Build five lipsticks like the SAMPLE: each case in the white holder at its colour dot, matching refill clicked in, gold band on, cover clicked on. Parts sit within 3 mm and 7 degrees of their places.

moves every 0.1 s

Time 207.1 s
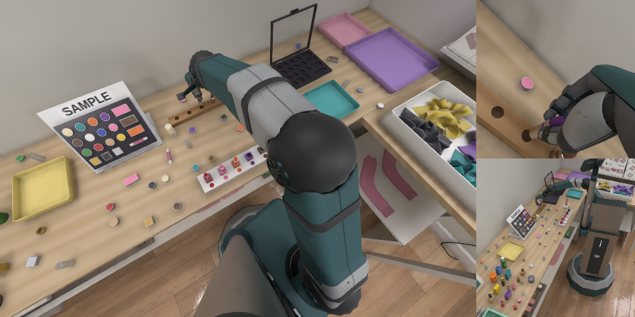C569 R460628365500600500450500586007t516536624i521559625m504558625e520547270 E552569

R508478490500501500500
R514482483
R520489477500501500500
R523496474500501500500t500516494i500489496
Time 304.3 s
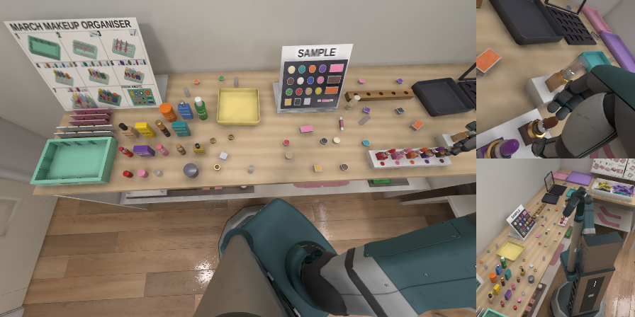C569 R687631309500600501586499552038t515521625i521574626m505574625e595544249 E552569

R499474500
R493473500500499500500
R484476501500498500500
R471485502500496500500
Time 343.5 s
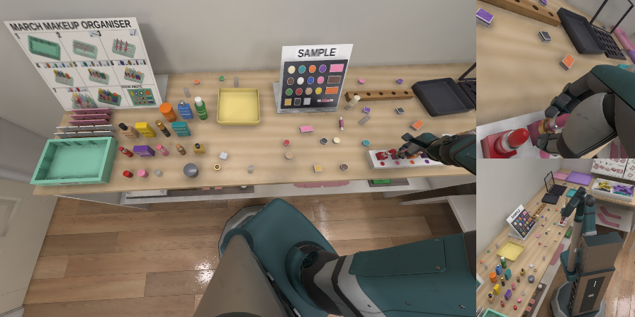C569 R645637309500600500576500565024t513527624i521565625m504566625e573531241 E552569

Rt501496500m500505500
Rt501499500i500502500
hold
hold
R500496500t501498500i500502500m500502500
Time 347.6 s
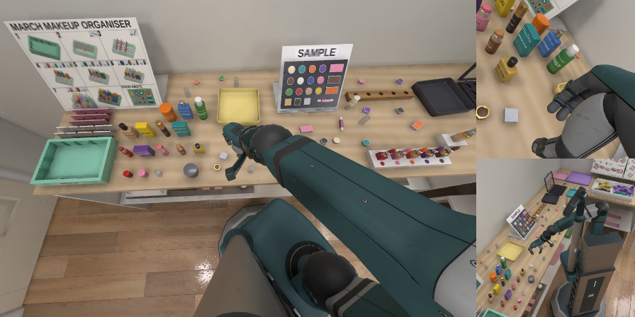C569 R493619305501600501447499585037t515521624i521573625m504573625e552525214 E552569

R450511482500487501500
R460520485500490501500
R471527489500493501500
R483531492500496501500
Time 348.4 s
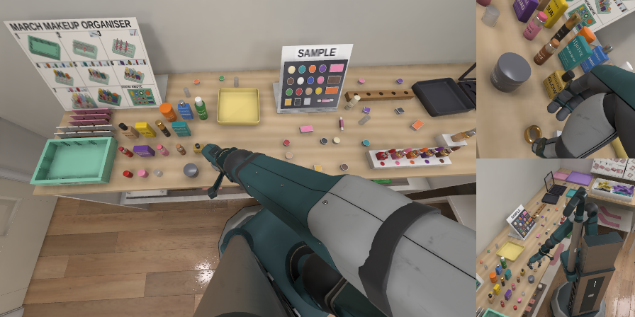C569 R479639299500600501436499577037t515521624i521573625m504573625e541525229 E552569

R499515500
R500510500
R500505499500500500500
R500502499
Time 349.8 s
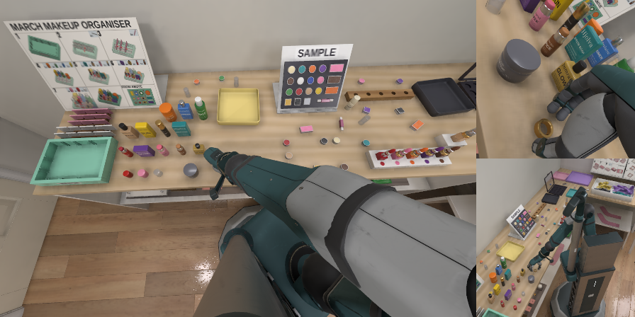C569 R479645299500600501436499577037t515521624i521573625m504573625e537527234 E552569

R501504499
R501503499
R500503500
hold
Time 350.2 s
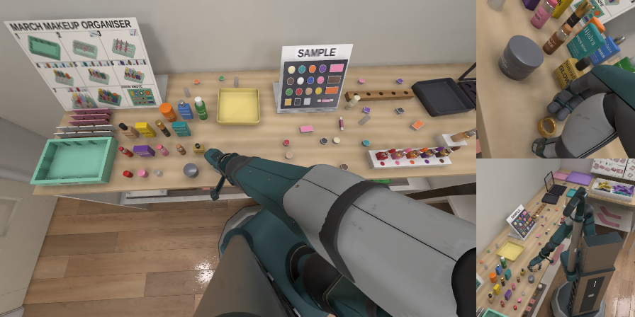C569 R479647299500600501436499577037t515521624i521573625m504573625e536527235 E552569

R500502501
hold
R500500500
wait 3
Rt499501500
hold
Rt499504500i500497500m500497500
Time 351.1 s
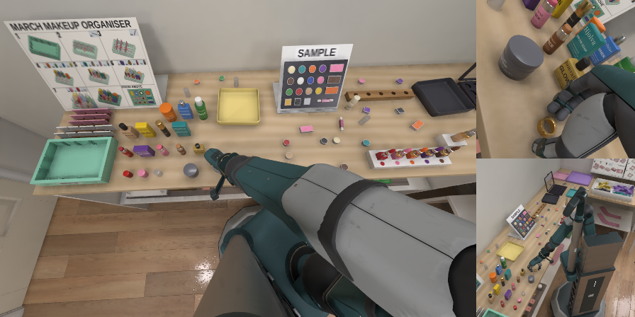C569 R479647299500600501436499577037t515521624i521573625m504573625e536527235 E552569

Rt500506500i500496500m500495500
Ri500496500
Rt500505500i500496500m500495500
Rt500505500i500496500m500495500
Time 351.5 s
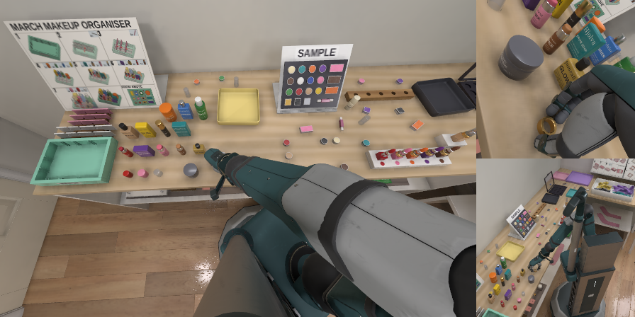C569 R479647299500600501436499577026t515526625i521567625m504567625e536527235 E552569

Rt500505500i500496500m500495500
Rt500505500i500496500m500495500
Rt500505500i500496500m500495500
Rt500501500i500501500m500495500
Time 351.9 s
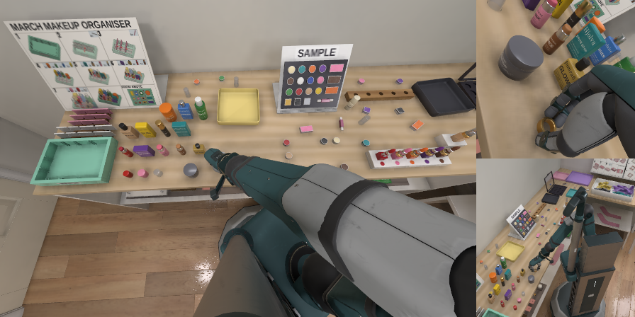C569 R479647299500600501436499577018t515529625i521564626m504561625e536527235 E552569

Rt500503499i500499500m501500500
Rt501509498i500495499m500499499
Rt501515496i500491498m500497498
Rt501515495m500495498
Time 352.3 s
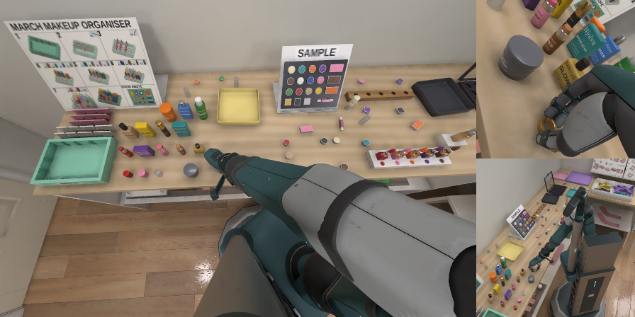C569 R479647299500600501436499577016t515531625i521563625m504561625e536527235 E552569

Rt501515495i499491497
hold
Rt501513496
hold
hold
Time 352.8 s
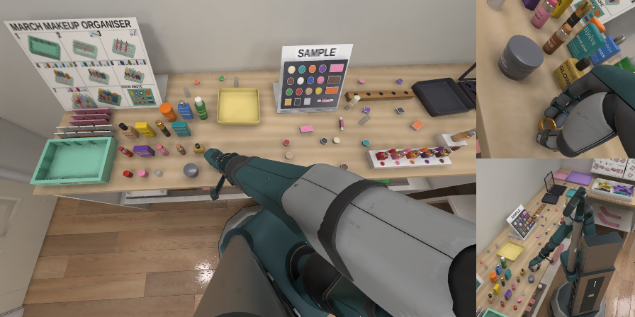C569 R479647299500600501436499577015t515532624i521563625m504561625e536527235 E552569

R500498500
R500496500
R500491500
R500487500
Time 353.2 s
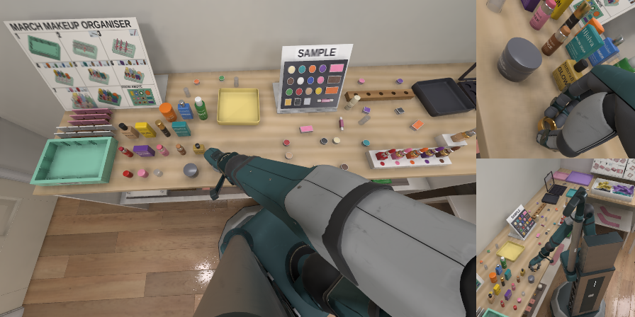C569 R479645299500600501436499577015t515532624i521563625m504561625e537527234 E552569

R500482500
R500479500
R501475500
R502472501499501500500
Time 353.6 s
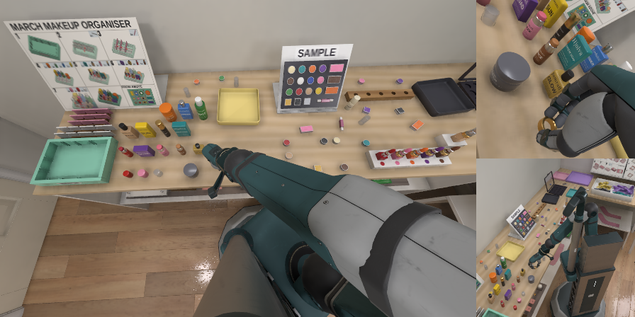C569 R479636299500600501436499577015t515532624i521563625m504561625e542525228 E552569

R506469502499502500500
R512467503500503500500
R523470508500506500500
R533477513500509500500t500514496i500490497m501494498
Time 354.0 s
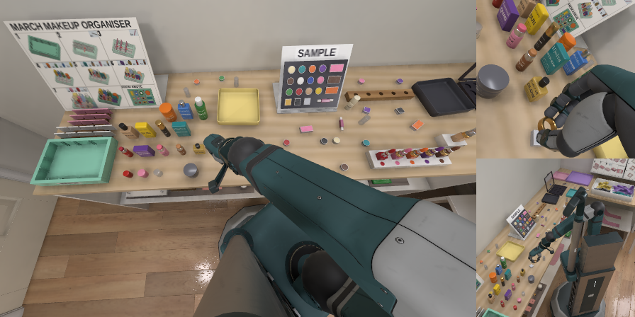C569 R484623301499600501440499580015t515532624i521563625m504561625e549525219 E552569

R541488517499512500500
R547497519499514499500
R550501521500515499500m500494497
R550501522500515500500
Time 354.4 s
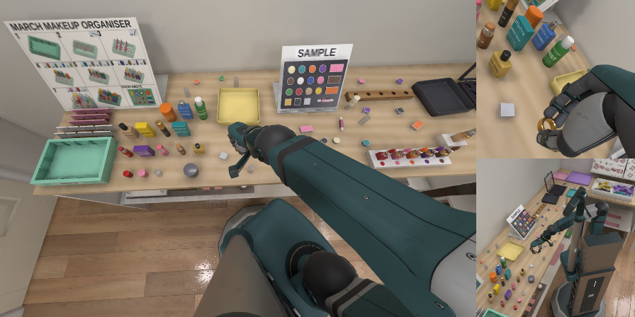C569 R501620308499600500457500590015t515532624i522563625m504561625e551525214 E552569

R551500522500515499500
R553500522500515499500
R555501521501515499500
R555502518501515499500
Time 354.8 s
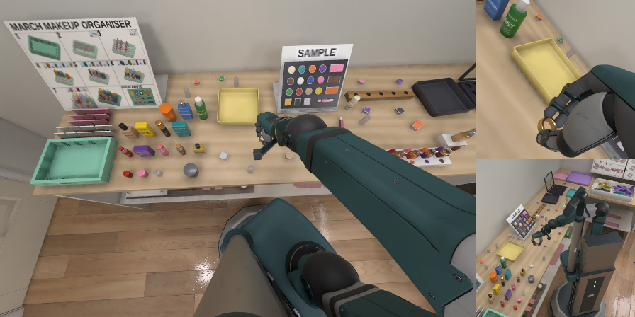C569 R521620316499600500477500597015t515532624i522563625m504561625e550525214 E552569

R555503513500515499500
R556502509500516499500
R556500506500516499500
R556498503501515499500t502515495
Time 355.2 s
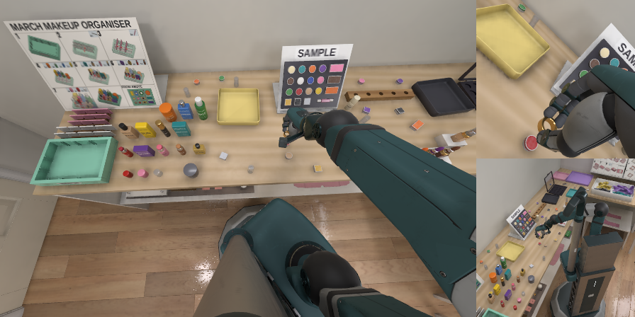C569 R542621320499600500499500600015t515532624i522563625m504561625e548525214 E552569

R555498502501515499500
R555499500500515499500
R556500499500515499500
R557500497500515499500
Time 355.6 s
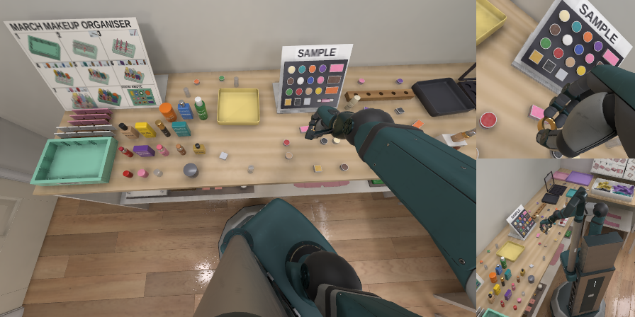C569 R563620320499600501520500598015t516532624i522563625m504561625e547525215 E552569

R558500494500515499500
R558500492500515499500
R557500490500515499500
R557501488500514499500
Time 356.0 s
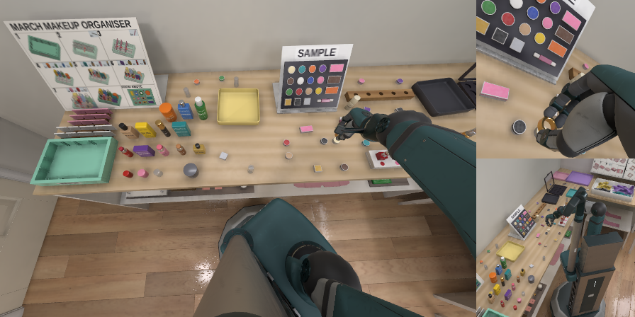C569 R585619318499600501540499592015t516532624i522563625m504561625e547525218 E552569

R556501488499514499500
R556500488500514499500
R553501487500513499500
R551501486500511499500
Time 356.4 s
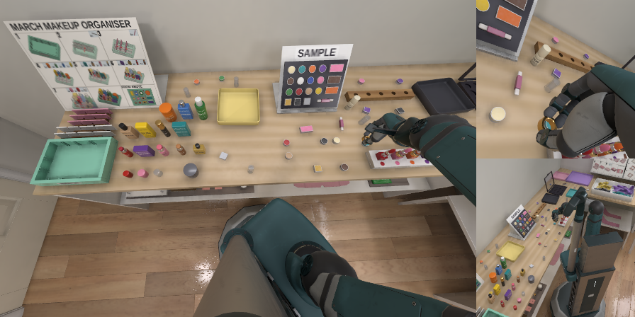C569 R606619314499600501557500582015t516532624i522563625m504561625e550525223 E552569

R546502487499510499500
R542501490500509499500
R536501491500507499500
R532501492500506499500
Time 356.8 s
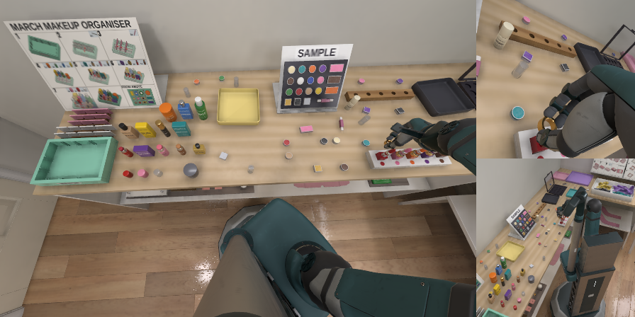C569 R622620310500600501567500574015t516532624i522563625m504561625e554525227 E552569

R525503493500505500500
R519507495500504500500
R512509496
R505510498
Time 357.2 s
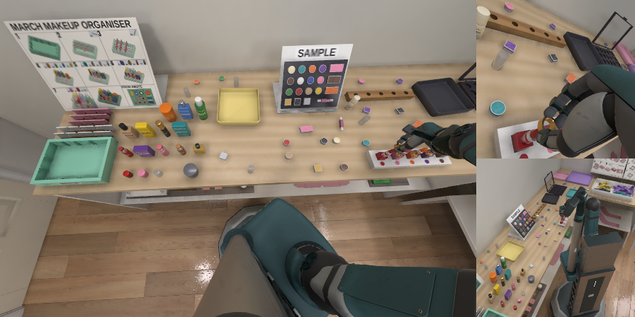C569 R630622308500600500571500570015t516532624i522563625m504561625e558526230 E552569

R501508499
R500505499t500514496
R500503499
hold
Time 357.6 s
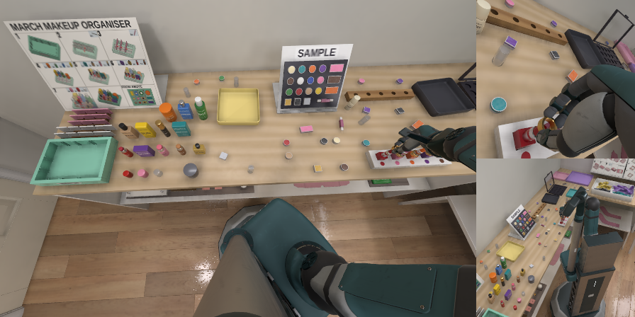C569 R630625308500600500571500570015t515532624i522563625m504561625e559526231 E552569

R500500500
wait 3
R500501500
R501502500
R501503500
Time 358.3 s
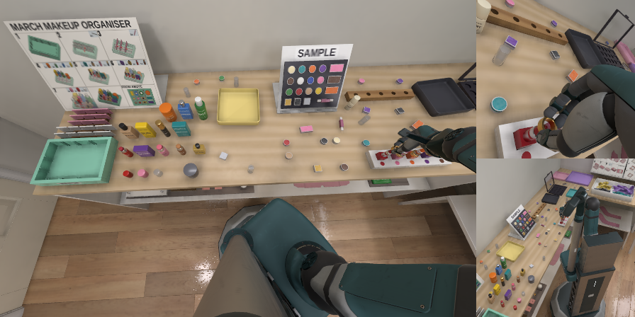C569 R631625308500600500571500570015t515532624i522563625m504561625e559526231 E552569

R501503500500500500500
R501503499
R501503499
R501503500
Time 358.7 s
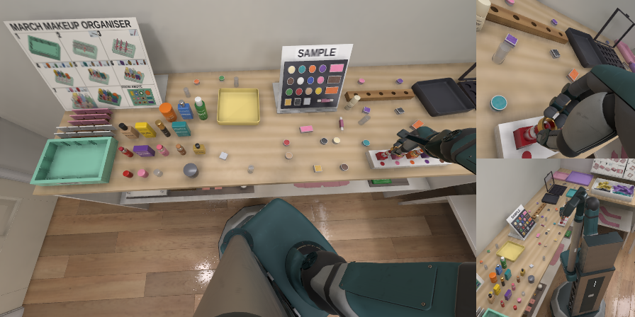C569 R631626308500600500571500570015t515532624i522563625m504561625e560526232 E552569

R500504500
R500504500
R499504500i498490497
R499503500
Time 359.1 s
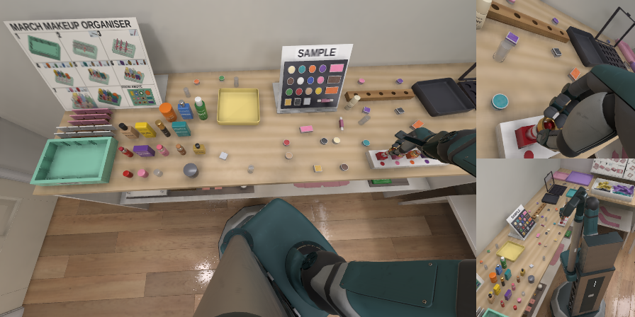C569 R631628308500600500571500570015t515532624i522563625m504561625e561527233 E552569

R500503500
R500503500
R500503500
R500502499
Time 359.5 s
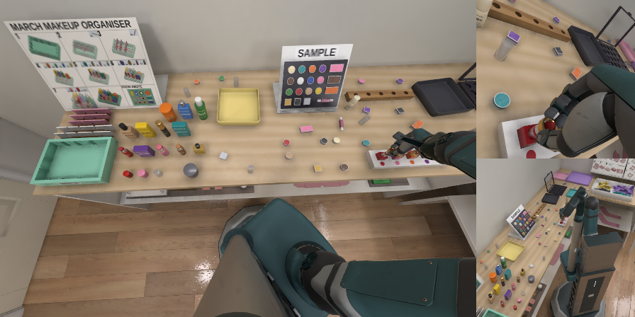C569 R631629308500600500571500570015t515532624i521563625m504560625e561527233 E552569

R501501499
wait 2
R500500500
hold
R499501500
hold
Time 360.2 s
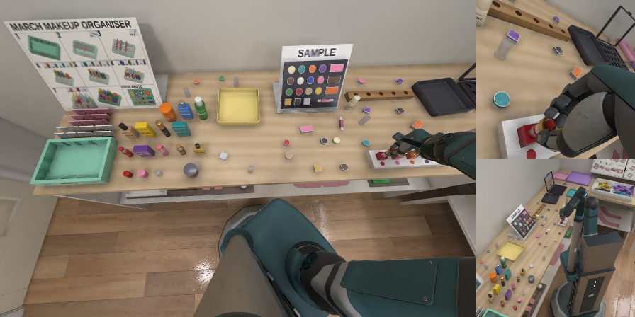C569 R631630307500600500571500570015t515532624i521563625m504560625e561527233 E552569

R499501500
R500501501
R500502501
R500502501
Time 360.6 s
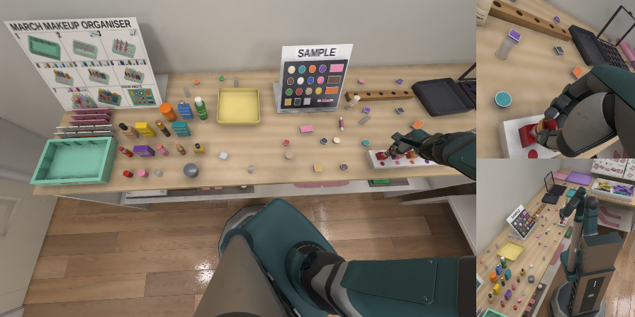C569 R631630308500600500571500570015t515532624i521563625m504560625e562527234 E552569

R501503500
R501503500
R501504500
R500504500
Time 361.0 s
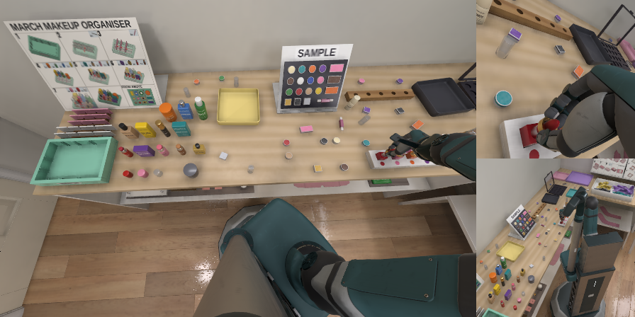C569 R631632308500600500571500570015t515532624i521563625m504560625e562527234 E552569

R500504500
R500504500
R500504500
R500504500
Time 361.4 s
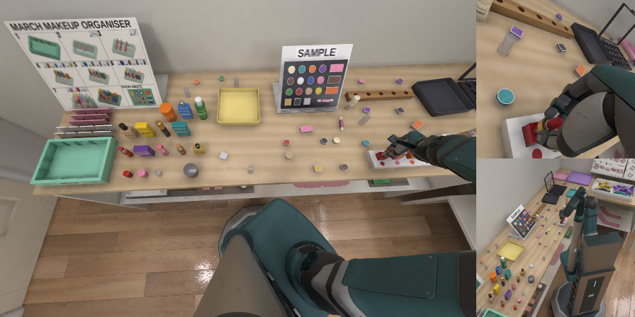C569 R631633308500600500571500570015t515532624i521563625m504560625e563527235 E552569

R499504500
R499504500
R500504501
R500504501
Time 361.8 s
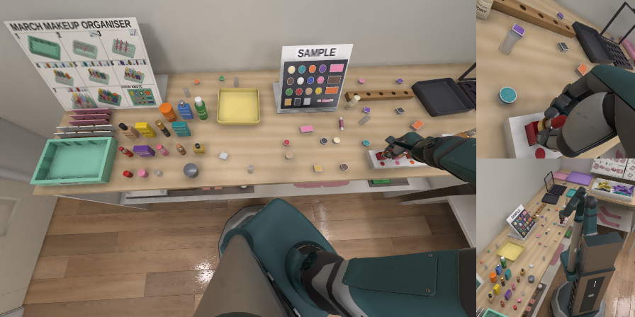C569 R631635308500600500571500570015t515532624i521563625m504560625e564528236 E552569

R500504500
R500503499
R500503500
R500503500
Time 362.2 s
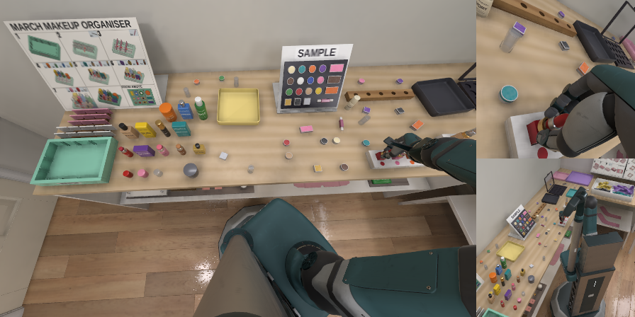C569 R631636308500600500571500570015t515532624i521563625m504560625e565528237 E552569

hold
R500502500
hold
hold
R500500500
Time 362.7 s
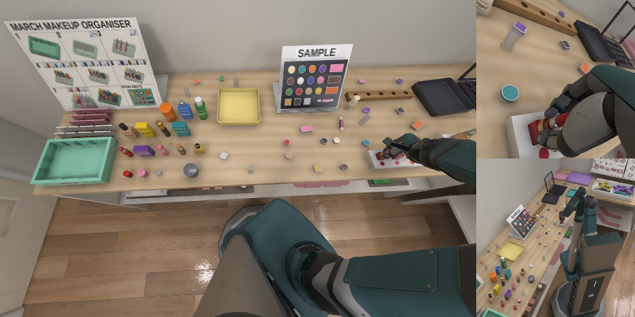C569 R631637308500600501571499570015t515532624i521562625m504560625e565528237 E552569

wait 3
Rt499514496m501496499
hold
Rt500507498i500495498m500498499
Rt501500500i500501500m500499499
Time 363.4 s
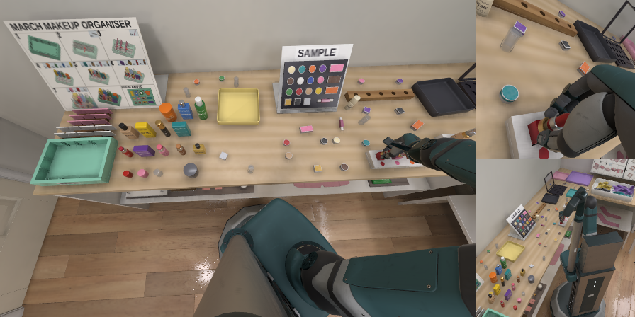C569 R631637308500600500571499570015t514531624i521562625m504561625e565528237 E552569

Rt501498500i500502500m500502499
Rt501496500i500504500m500504500
Rt500492500i500508500m500509500
Ri500508500m500509501
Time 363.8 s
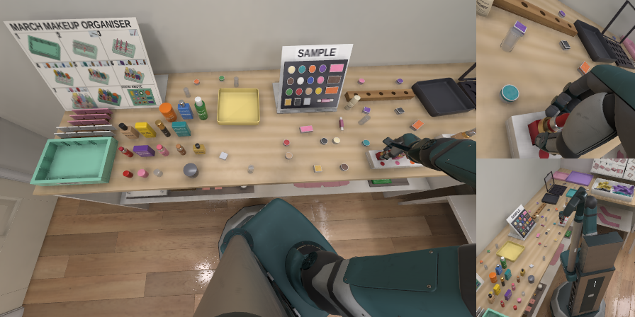C569 R631637308500600500571500570025t515527625i521567625m504565625e565528237 E552569

Ri500504500m500506501
Rt500499500m500502500
hold
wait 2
R500496500t500498500i500502500m500502500
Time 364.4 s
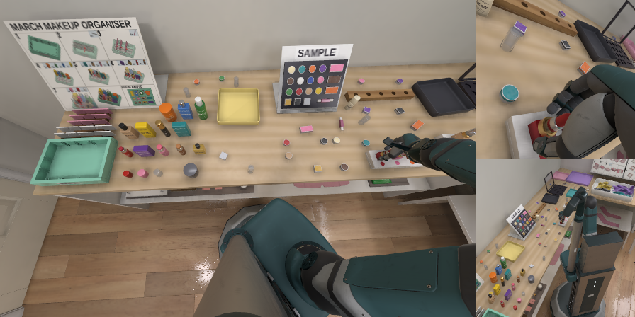C569 R631637308500600500571500570034t515523625i521571625m504571625e565528237 E552569

R500492500
R500487500
R500484500
R500480500
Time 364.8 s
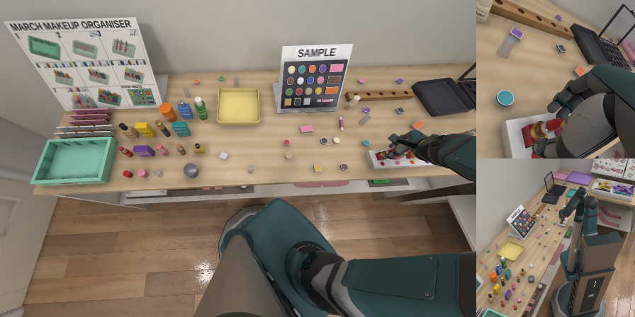C569 R631631308500600500571500570037t515521625i521573625m504573625e563527235 E552569

R500477501
R500474504500499500500
R500475510500498500500
R500482522500496500500
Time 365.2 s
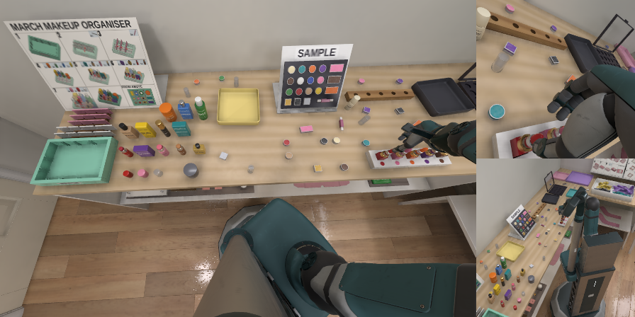C569 R631621311501600501570499572037t514521625i521573625m504573625e559526232 E552569

R499493534500494500500
R497499542500493500500
R494500547500493500500
R494500547500493500500
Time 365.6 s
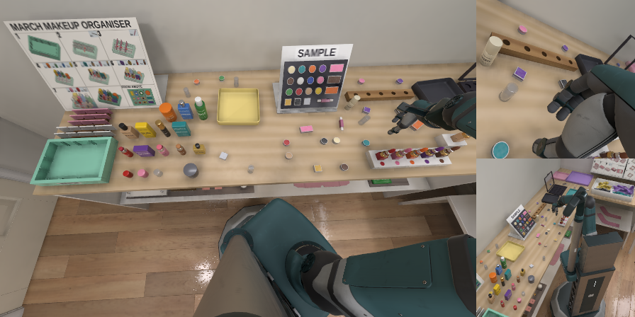C569 R630620328500600500562500578037t515521625i521573625m504573625e564529240 E552569

R495501546500494500500
R496506543500495500500
R496512538501495500500
R496520528
